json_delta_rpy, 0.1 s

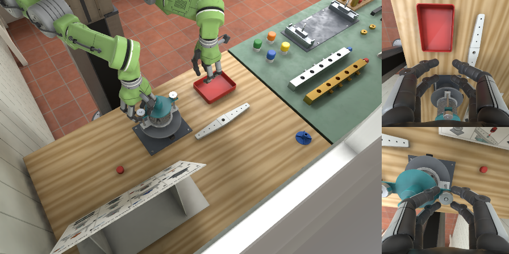R 512 -67 177, 0 0 -100, 15 -99 0, 20, tips 19 -17 147, 18 19 147, -18 18 147, -18 -17 147. L 503 211 171, 0 0 -100, 100 -1 0, 25, tips 18 20 147, 18 -21 147, -18 -21 147, -18 20 147. Base. Camera 1017 -222 901, -42 30 -85, 58 81 0

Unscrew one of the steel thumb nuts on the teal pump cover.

{"right": {"position": {"x": 0.2, "y": -0.4, "z": -0.4}, "rotation": {"roll": 0.0, "pitch": 0.0, "yaw": -12.7}, "grip": 0.14, "index": {"index_x": 0.0, "index_y": -1.3, "index_z": 0.2}, "middle": {"middle_x": 0.0, "middle_y": -2.1, "middle_z": 0.6}}}
